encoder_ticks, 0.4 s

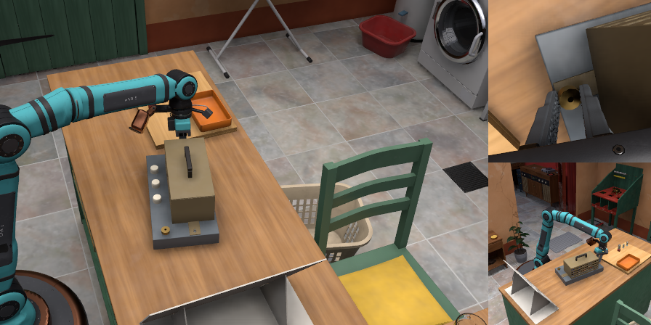R joints -2 10 92 -13 86 -148, 728 -22 71, -12 -23 -97, -45 -86 25, 24. Base. Camera -6 -1228 1312, 47 57 -67, 80 -60 5
2022,2159,3095,1903,3021,363,24,0,0,2048

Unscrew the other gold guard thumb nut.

2022,2160,3094,1898,3022,598,37,0,0,2048
